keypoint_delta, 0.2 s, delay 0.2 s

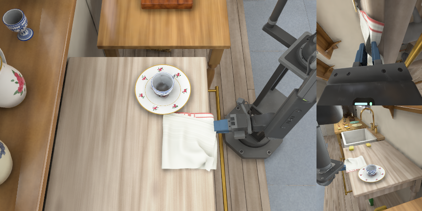R 194 1020 360, -97 24 0, 24 97 0, 15. Camera 1039, -2 92 40, 100 2 0

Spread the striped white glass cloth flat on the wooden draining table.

R502508500
